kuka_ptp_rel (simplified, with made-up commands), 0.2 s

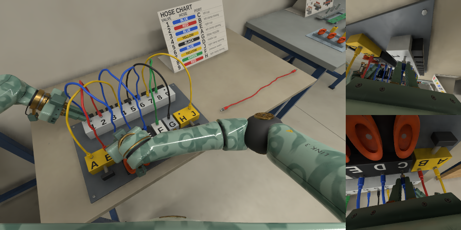R joints 61 -1 -98 96 37 -74 86, 381 187 82, 49 52 -70, -72 69 1, 11. L joints 44 56 -47 71 140 -91 -63, 475 335 95, 4 -71 -70, 100 6 0, 11. Torso joints 412. Base. Head 0 53. Camera 116 0 581, 60 0 -80, 0 -100 0

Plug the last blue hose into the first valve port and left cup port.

R: PTP_REL {A1 -0.57, A2 -0.16, A3 -0.36, A4 -0.95, A5 -0.92, A6 0.93, A7 -0.22}
R: GRIP(0.0)
L: PTP_REL {A1 -0.30, A2 -0.67, A3 0.04, A4 -1.19, A5 -0.25, A6 0.05, A7 -0.94}
L: GRIP(0.0)
